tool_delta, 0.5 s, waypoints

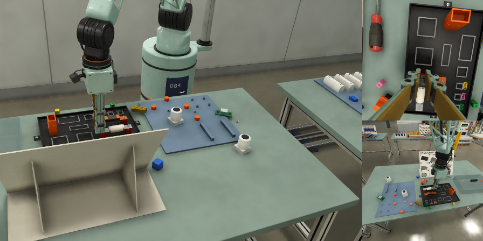R -214 761 1056, 0 100 0, -35 0 94, 13. Base. Camera 1617, 5 56 83, 100 -10 0

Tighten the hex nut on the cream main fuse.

R495489500501500402500
